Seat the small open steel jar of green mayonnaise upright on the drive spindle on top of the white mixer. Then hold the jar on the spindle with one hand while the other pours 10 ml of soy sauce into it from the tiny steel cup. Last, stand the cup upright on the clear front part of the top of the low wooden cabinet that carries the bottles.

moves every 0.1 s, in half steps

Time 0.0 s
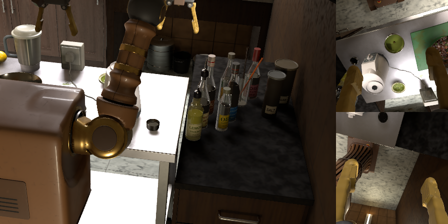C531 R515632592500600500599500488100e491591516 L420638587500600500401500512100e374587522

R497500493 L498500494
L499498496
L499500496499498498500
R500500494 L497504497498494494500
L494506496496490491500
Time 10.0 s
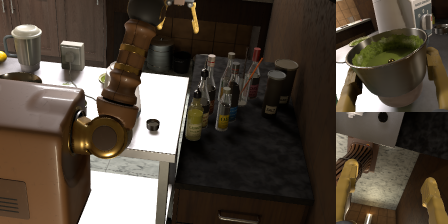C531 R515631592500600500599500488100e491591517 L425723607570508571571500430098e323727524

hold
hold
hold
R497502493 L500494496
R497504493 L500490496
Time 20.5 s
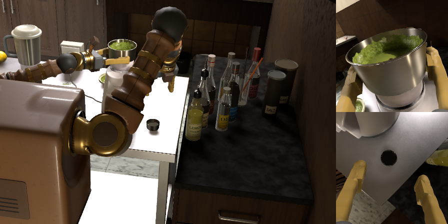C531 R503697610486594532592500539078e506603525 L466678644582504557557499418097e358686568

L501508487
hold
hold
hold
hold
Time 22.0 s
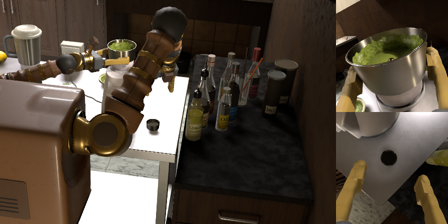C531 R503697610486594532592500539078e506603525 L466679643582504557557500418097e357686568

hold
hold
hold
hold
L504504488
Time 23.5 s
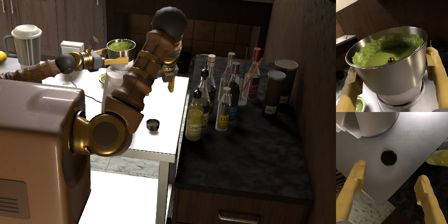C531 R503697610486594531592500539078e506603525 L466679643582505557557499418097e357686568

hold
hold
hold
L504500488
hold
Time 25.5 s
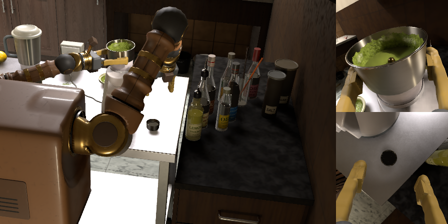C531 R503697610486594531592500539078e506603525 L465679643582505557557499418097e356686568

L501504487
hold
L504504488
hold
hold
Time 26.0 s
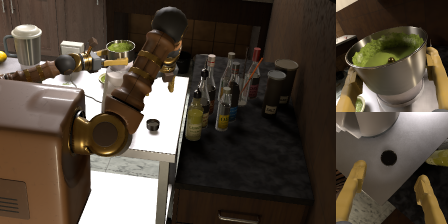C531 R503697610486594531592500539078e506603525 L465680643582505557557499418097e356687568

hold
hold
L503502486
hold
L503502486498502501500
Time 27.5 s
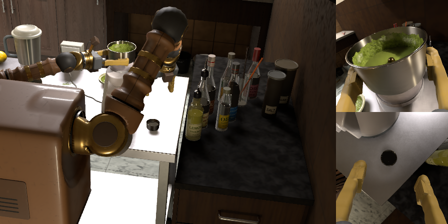C531 R503697610486594532592500539078e506603525 L466680643582510557557499418097e356683569

hold
hold
R498500494
R499506496
R499514496499500498500
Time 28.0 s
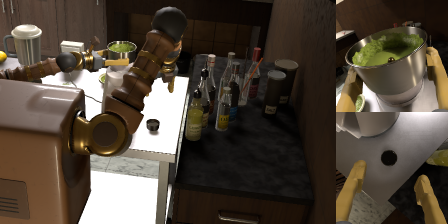C531 R503698610486594531592500539078e506603525 L466680643581510557557499418096e356683569

R497524497
R497534497497500497500
R496546495
R495556498495500498500
R493560499495500498500
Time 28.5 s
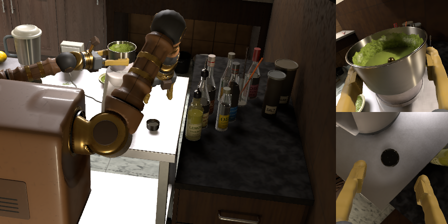C531 R502707610487595529592500539078e506606529 L466680643581510557557499418096e356683569

R494564500495500498500
R494564502495500498500
R494564502495500498500
R494560502
R493552499497500497500
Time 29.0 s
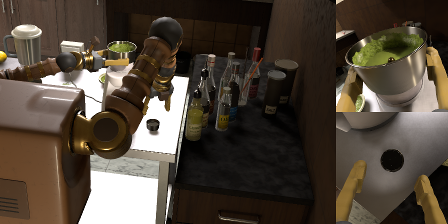C531 R501720612489596525592501539078e504614537 L466680643581510557557499418096e356683569

R495540498
R494528496
R497520497499500498500
hold
hold
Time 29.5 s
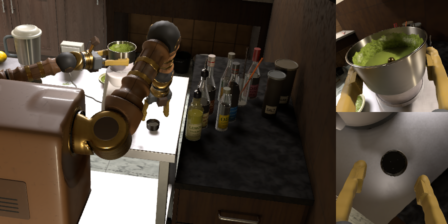C531 R500725612490596524592500539078e503618540 L466680643581510557557499418096e356683569

hold
hold
R499500496
R499502498
R498508501
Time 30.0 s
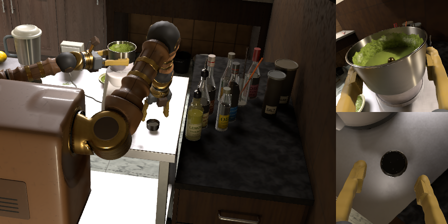C531 R500726612490597524592500539078e503618540 L466680643581510557557499418096e356683569

R497512503500500500497
R495518504
R494524507
R496530506
R497532508500500500496
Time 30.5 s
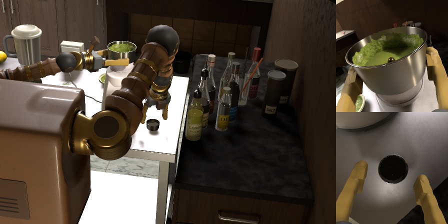C531 R500731614490597524592500539072e502622543 L466680643581510557557499418096e356683569

R497534508
R496532510
R497528508
R498522505
R498514501
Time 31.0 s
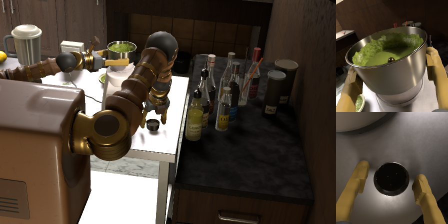C531 R499737617490597523592500539071e502628546 L466680643581510557558499418096e356683569

R498508501
hold
hold
hold
R500498496502500499487
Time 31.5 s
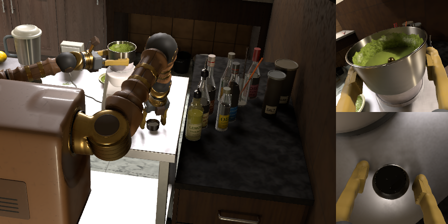C531 R499738617490597524592500539071e502629547 L466680643581510557558499418096e356683569

hold
hold
R498496494
R498496494500500500492
hold
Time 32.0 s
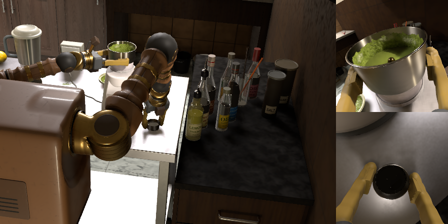C531 R499738617490596524592500539050e502629547 L466680643581510557558499418096e356683569

hold
R500498496500500500490
hold
hold
hold
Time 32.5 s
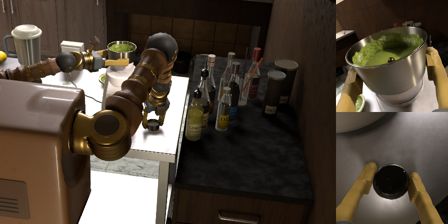C531 R499738617490597524592500539049e502629547 L466680643581510557558499418096e356683569

hold
hold
hold
hold
R498496494
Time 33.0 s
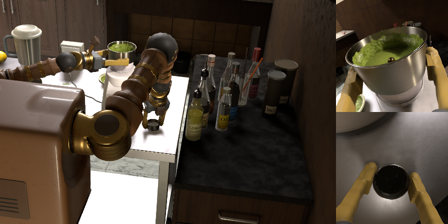C531 R499738617490597524592500539049e502629547 L466680643581510557558499418096e356683569

R500492494
R498488494
R499482496
R498476494
R500468494500498500500
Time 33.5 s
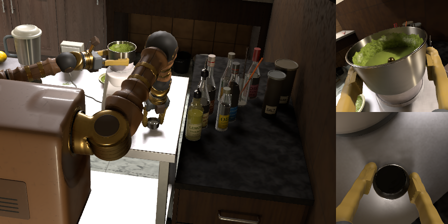C531 R499736617489597524592500539049e502627546 L466680643581510557558499418096e356683569

R500462494
R502456495
R500452494
R500444496
R500438496
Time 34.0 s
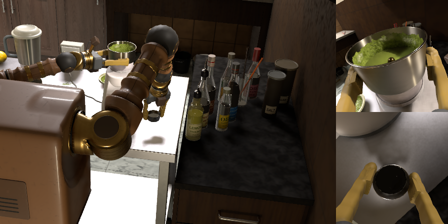C531 R499728617489596524592500540049e502622543 L466680643581510557558499418096e356683569

R500432496500498500500
R499428496
R499424496
R497418497499498498500
R496414495
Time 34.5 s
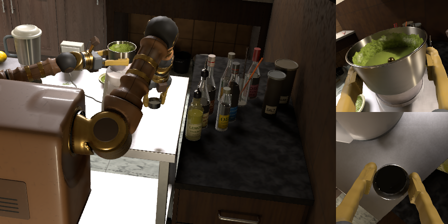C531 R499714617489596524591500541049e501614538 L466680643581510557558499418096e356683569

R494408496500498500500
R492404497500498500500
R494402500
R492404501500498500500
R490408502500498500500
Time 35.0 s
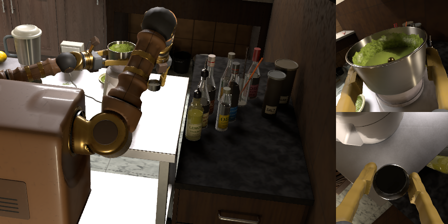C531 R498693617489597524591500542049e499606532 L466680643581510557558499418096e356683569

R488410503
R487414505500498500500
R486422508500496500500
R481428512
R476434516
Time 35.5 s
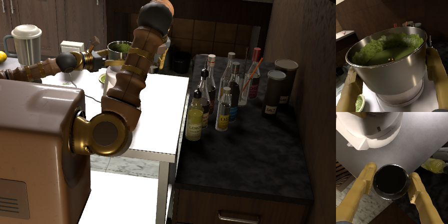C531 R495679619488597523590500544049e497602529 L466680643581510557558499418096e356683569

R473440517500498500500
R471444518
R467450520500498500500
R463454521500498500500
R460460525
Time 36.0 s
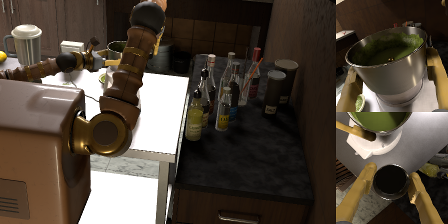C531 R489667625488597523589500545049e492602532 L466680643581510557558499418096e356683569

R458466525500498500500
R457474528503498501500
R455482529
R456490530508498503500
R454494531510496504500
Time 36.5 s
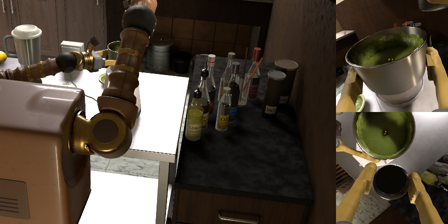C531 R480663633487596524589500546049e486607538 L466680643581510557558499418096e356683569

R454500531511496506500
R454504529511498506500
R457506526511498506500
R460508523511498506500
R464508519511498506500
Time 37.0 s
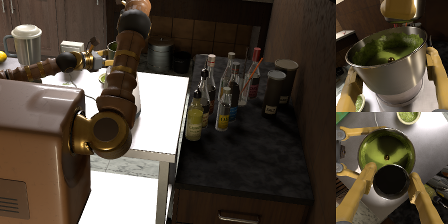C531 R472663641482593531588501548049e482612542 L466680643581510557558499418096e356683569

R467512515509498507500
R472514511509498505500
R475514508506498504500
R475514503506500504500
R477512501506500504500
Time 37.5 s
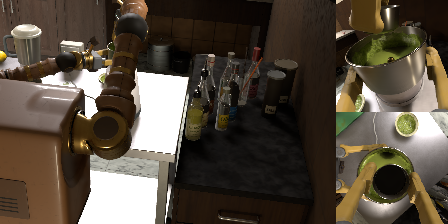C531 R467664646479591536587501549049e480616545 L466680643581510557558499418096e356683569

R479512496
R484512493503498503500
R487512490503498501500
R488514487
R490512485
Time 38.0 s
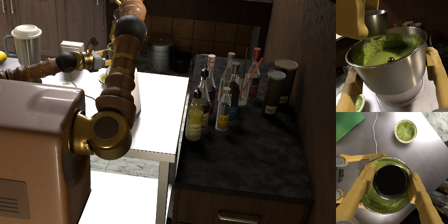C531 R464664649477589539587500549049e479617547 L466680643581510557558499418096e356683569

R493512483500500500500
R494512481
hold
hold
R497514475
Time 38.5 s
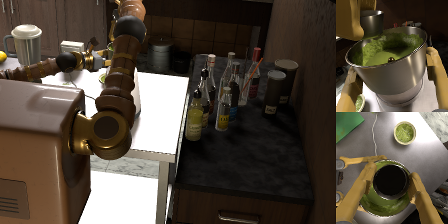C531 R464664650477589541587500549049e479618547 L466680643581510557558499418096e356683569

hold
hold
hold
hold
hold
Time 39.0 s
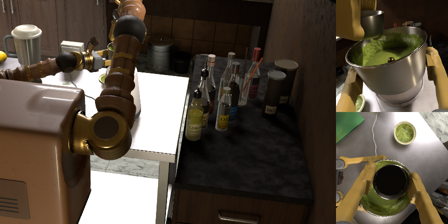C531 R464664650477588541587500549049e479617547 L466680643581510557558499418096e356683569

hold
hold
hold
hold
R496516478499498503500
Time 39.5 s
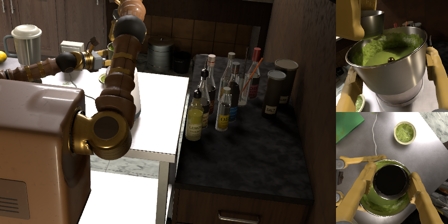C531 R464664650477589541587500549049e479617547 L466680643581510557558499418096e356683569

R496514480501498504500
R498510484507500506500
R497504486512500508500
R497500488516500509500
R498498490519500510500
